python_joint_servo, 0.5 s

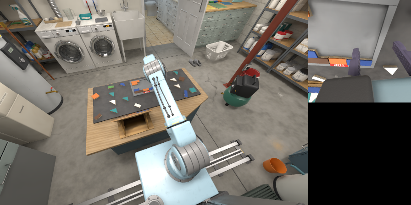R joints -3 69 -21 54 5 69 -52, 750 -55 64, 3 1 -100, 28 -96 0, 61. Torso joints 595. Base. Camera 10 161 744, 57 -20 -80, -32 -95 0
arm.servo_j([-0.060, 1.211, -0.365, 0.937, 0.088, 1.207, -0.904])
arm.gripper.move(0.061)
torso.move(0.595)
base.move(0.000, 0.000, 0.000)

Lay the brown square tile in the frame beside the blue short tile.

arm.servo_j([0.172, 1.213, -0.286, 0.918, -0.015, 1.216, -1.283])
